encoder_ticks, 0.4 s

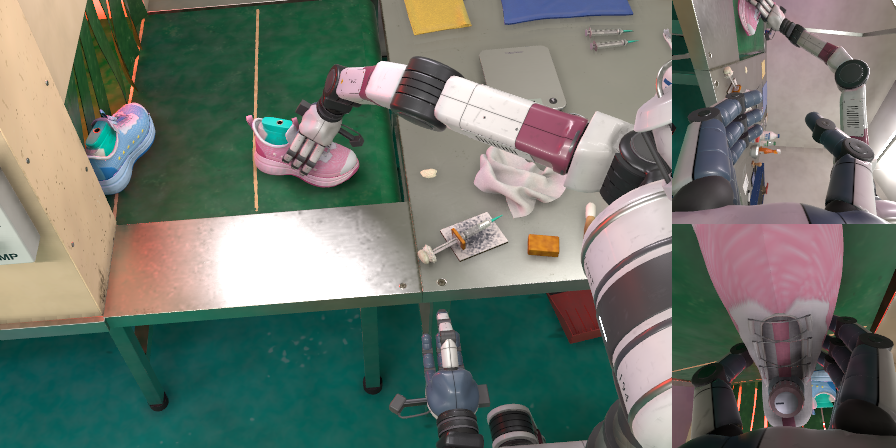R joints 97 33 -36 52 -99 37 17, 569 -711 48, 45 -16 -88, 34 94 1, 63, tips 0 -37 144, 23 47 146, 0 43 146, -23 40 146. L joints 56 32 86 116 28 -7 24, 348 -146 196, 0 -100 0, 0 0 100, 50, tips 0 35 145, 23 -33 147, 0 -33 147, -23 -33 147. Torso joints 252. Camera 483 502 1322, 2 -62 -79, -100 5 -6
3146,2419,1638,2645,916,2469,2242,63,0,-37,144,23,47,146,0,43,146,-23,40,146,2683,2414,3028,3364,2364,1967,2321,50,0,35,145,23,-33,147,0,-33,147,-23,-33,147,252

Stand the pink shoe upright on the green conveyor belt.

3144,2419,1639,2643,917,2466,2241,21,0,-17,139,23,35,146,0,31,145,-23,28,145,2683,2414,3028,3364,2364,1967,2321,50,0,35,145,23,-33,146,0,-32,147,-23,-33,147,252
